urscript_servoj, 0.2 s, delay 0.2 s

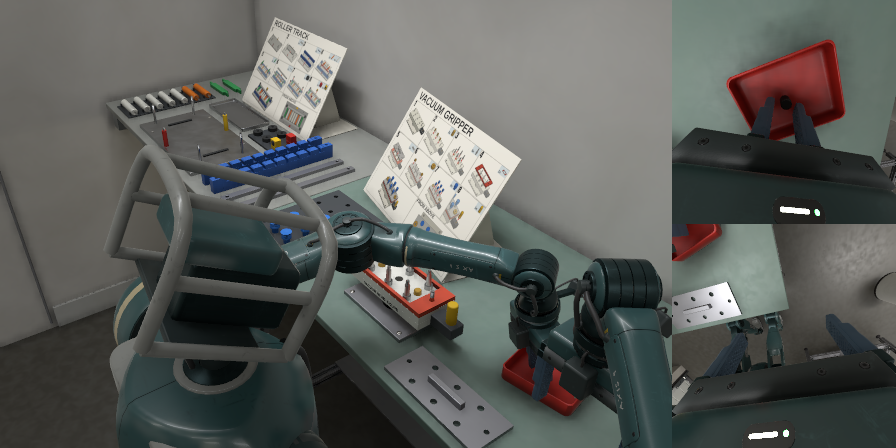R joints 125 59 -88 104 -63 115 -128, 375 -282 200, 0 0 -100, 0 -100 0, 110. L joints 101 -9 -96 50 -82 80 -143, 559 -104 32, 17 -11 -98, -37 -93 4, 27. Torso joints 256. Base. Camera -160 -534 821, 48 69 -54, 82 -57 -1
servoj([2.1749, 1.0220, -1.5392, 1.8205, -1.0977, 2.0056, -2.2314]) # right
rq_move(0) # right
servoj([1.7610, -0.1493, -1.6808, 0.8768, -1.4293, 1.4011, -2.4958]) # left
rq_move(192) # left
set_torso([0.256])
set_base([0.000, 0.000, 0.0000])

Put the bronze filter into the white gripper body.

servoj([1.7853, -0.1548, -1.6649, 0.8590, -1.4169, 1.4280, -2.5065]) # left
rq_move(194) # left
